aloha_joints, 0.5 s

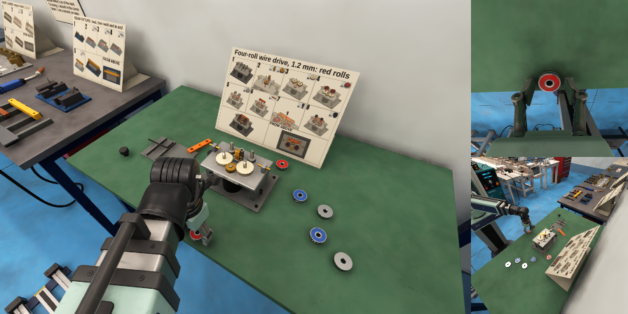R joints -26 86 16 16 0 -86 27, 491 218 19, 0 0 -100, 0 -100 0, 55. Torso joints 650. Base. Camera 343 -3 546, 58 37 -72, 52 -85 -2
[-0.459, 1.503, 0.016, 0.016, 0.000, -1.500, 0.463, 0.57, 0.650, 0.000, 0.000, 0.000]

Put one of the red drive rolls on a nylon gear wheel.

[-0.459, 1.505, 0.016, 0.016, 0.000, -1.502, 0.463, 0.00, 0.650, 0.000, 0.000, 0.000]
